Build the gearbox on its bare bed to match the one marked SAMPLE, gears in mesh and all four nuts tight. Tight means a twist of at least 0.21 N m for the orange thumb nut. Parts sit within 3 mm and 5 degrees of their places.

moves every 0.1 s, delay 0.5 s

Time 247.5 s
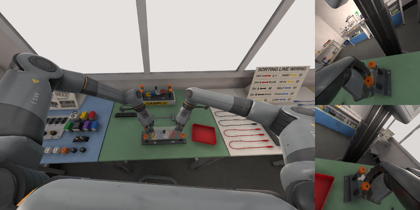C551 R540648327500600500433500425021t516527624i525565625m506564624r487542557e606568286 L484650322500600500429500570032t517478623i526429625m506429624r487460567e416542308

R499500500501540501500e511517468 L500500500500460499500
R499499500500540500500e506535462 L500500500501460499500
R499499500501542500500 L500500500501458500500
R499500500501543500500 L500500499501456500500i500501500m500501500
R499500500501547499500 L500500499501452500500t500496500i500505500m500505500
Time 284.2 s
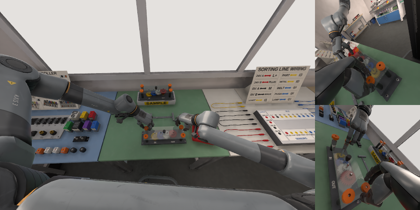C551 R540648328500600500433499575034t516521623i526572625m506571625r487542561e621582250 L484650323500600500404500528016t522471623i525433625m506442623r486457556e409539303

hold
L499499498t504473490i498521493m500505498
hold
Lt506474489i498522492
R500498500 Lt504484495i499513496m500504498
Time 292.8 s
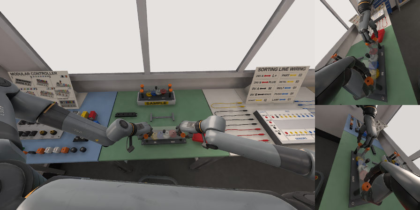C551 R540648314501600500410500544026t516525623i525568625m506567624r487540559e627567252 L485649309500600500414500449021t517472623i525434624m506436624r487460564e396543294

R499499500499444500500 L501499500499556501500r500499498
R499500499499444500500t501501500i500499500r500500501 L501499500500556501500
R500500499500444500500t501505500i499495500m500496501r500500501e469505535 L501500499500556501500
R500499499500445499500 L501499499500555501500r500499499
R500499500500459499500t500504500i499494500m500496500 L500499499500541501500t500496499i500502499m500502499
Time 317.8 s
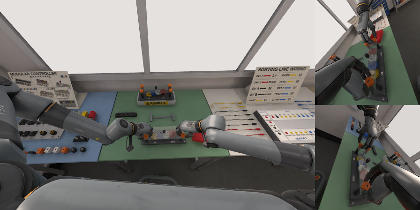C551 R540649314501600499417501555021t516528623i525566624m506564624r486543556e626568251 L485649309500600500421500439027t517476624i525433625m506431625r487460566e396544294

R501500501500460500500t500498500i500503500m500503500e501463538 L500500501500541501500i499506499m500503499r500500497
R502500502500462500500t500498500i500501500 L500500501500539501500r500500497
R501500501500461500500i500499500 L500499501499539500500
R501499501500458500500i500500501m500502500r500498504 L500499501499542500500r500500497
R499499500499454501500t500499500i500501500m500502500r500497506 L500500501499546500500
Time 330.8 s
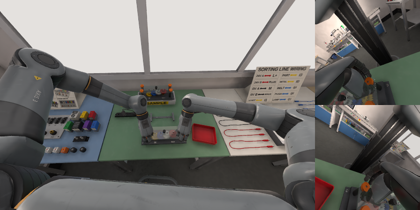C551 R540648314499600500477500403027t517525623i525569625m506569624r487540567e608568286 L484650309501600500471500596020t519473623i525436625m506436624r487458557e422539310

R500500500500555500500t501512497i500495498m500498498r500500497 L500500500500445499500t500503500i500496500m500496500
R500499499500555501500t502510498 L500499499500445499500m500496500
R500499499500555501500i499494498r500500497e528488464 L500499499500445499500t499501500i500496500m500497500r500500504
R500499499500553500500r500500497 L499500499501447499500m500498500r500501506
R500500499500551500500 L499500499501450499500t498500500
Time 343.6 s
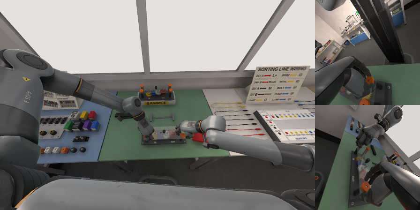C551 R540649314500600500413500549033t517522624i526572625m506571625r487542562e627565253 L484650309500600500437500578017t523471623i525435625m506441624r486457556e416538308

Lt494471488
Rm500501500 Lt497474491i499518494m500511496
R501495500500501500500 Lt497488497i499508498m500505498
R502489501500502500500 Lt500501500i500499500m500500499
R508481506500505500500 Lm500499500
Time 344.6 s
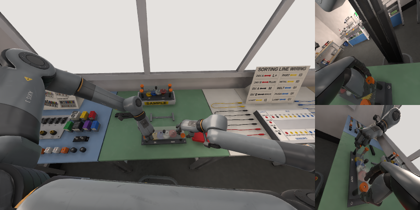C551 R541645315499600500414500551033t517522624i526571625m506572625r487540566e627564252 L485650309500600501437500578020t523473624i525433625m506440624r486457556e416539308

R518485512500512500500 L500489500t496502500i500499499m500493500r500501505e490499495
Lm500499500r500501506e484514493
L500499500t498499500r500501505e482522492
Lr500501504e483524492
L500500500r500500502e485526490
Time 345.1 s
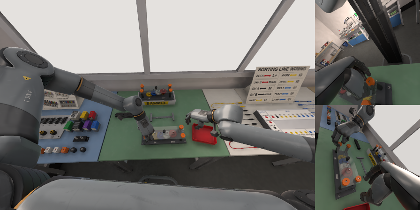C551 R555629324500600500434500575033t517522624i526571625m506572625r487540566e630550246 L485647309500600500437500578033t520478624i526428625m506430624r487459560e416537308

Le485526489
Le488528489
L500500499499500500500e489529488
Le489529486
Le492530486
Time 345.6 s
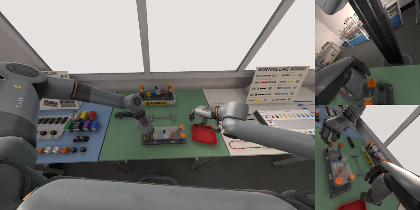C551 R556628325500600500437500578033t517522624i526571625m506572625r487540566e630549246 L485646309500600501438500578033t517478624i526429624m506429624r487460566e409545304

L500500499e494531485
Le496532484
Le498531484
Le500531483
L500500499e503532482
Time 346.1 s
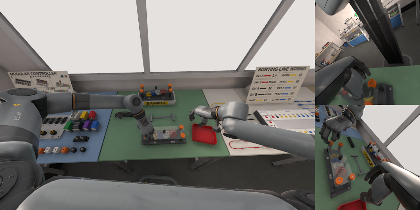C551 R556628325500600500437500578033t517522624i526571625m506572625r487540566e630549246 L485646309500600500437500578032t517478624i526429624m506429624r487460566e402560298

Le505533481
Le508533481
Le511533480
L501501499500501500500e515533479
Le518532479
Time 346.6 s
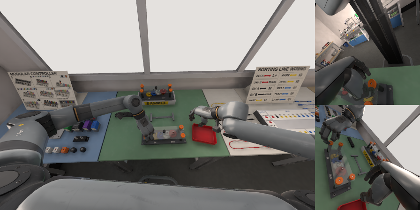C551 R556628325500600500437500578033t517522624i526571625m506572625r487540566e630549246 L485646309500600501437500578032t517478624i526429624m506429624r487460566e400577289

Le521531479
R502498502500502500500 L500497500500498500500e518524482
R509494506500507500500 L498488501500494500500e504509490
R514492509500509500500 L495481502500489501500
R512495508500507500500 L493483504500485501500
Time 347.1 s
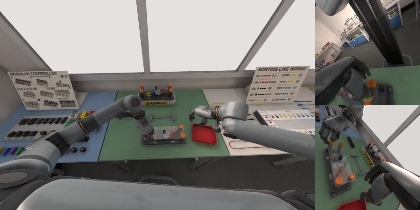C551 R556628325500600500437500578033t517522624i526571625m506572625r487540566e630549246 L485646309501600501437500578032t517477624i526429624m506429624r487460566e405595278

R506498505500505500500 L493487504500482500500
R503500502 L493490505500481499500
L493491505500482499500
L492491505500482500500
L492492505500482500500
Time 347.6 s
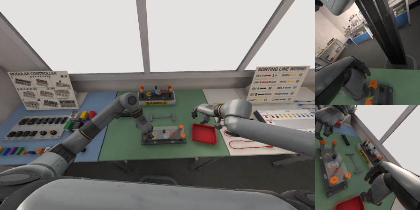C551 R560626328500600500445500583033t517522624i526571625m506572625r487540566e630547245 L483640310500600501428500570032t517477624i526429624m506429624r487460566e410604270

L493493505500481500500e495502484
L492493505500481500500e496503483
L492494504500482500500
L492494505500482500500
L493494505500482500500
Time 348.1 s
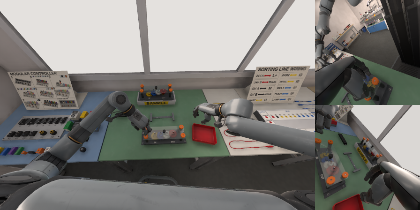C551 R561626329500600500448500585033t517522624i526571625m506572625r487540566e630546245 L479635313500600501408500540032t517477624i526429624m506429624r487460566e405604263

L493494504500482500500
L492495505500481500500
L492495505500481499500
L492495504500482499500
L493495504500482500500e504505486
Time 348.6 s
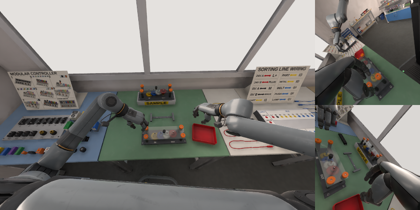C551 R561626329500600500447500585033t517522624i526571625m506572625r487540566e630547245 L475631316500600500400500506032t517477624i526429624m506429624r487460566e402604254

L493495505500482500500e508508486
L493495505500482500500e506506487
L493496505500482500500
L492496505500481500500
L492497505500481500500
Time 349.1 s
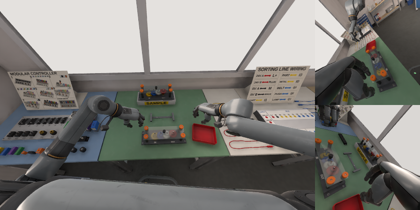C551 R562626329500600500447500585033t517522624i526571625m506572625r487540566e630547245 L470629318500600500404500471032t517477624i526429624m506429624r487460566e400604246

L493497504500482500500
L494498504500484500500
L495499504500487500500
L496501502500491501500e508505494
L498501501500495501500e510506495
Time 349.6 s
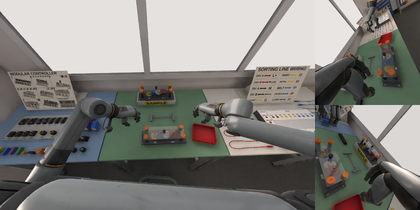C551 R561626329500600500447500585033t517522624i526571625m506572625r487540566e630546245 L466626321501600500421501439032t517477624i526429624m506429624r487460566e403607239

L499501501500498500500
hold
L500500500
hold
hold
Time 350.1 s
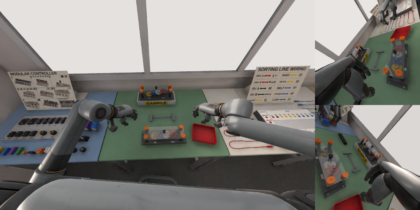C551 R562626329500600500447500585033t517522624i526571625m506572625r487540566e630547245 L463626323500600500438500421032t517477624i526429624m506429624r487460566e406609235

hold
hold
hold
hold
hold
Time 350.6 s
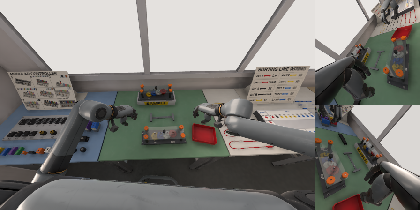C551 R562626329500600500447500585033t517522624i526571625m506572625r487540566e630547245 L463626323500600500439500421032t517477624i526429624m506429624r487460566e407610235

hold
hold
hold
hold
hold
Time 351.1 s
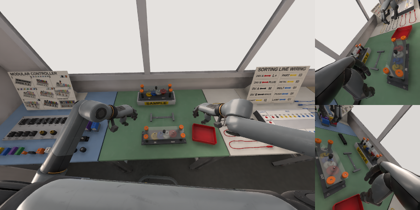C551 R561626329500600500447500585033t517522624i526571625m506572625r487540566e630547245 L463626323500600500439500421032t517477624i526429624m506429624r487460566e407610235

done
